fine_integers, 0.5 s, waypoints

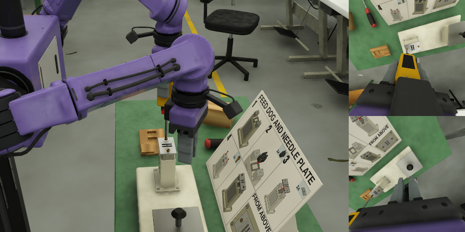R 481 -351 320, 0 0 -100, -37 -93 0, 15. L 443 -85 332, 0 1 -100, -34 -94 -1, 46. Base. Camera 424 -1017 812, 4 85 -52, 100 -3 2
48073,-35144,32021,-30819,5972,29,1521,44274,-8452,33199,-30888,5390,23,4630,0,0,0

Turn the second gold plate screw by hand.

48105,-35148,32014,-30821,5973,34,1521,44245,-8476,32885,-30852,5527,-8,3656,1,2,0
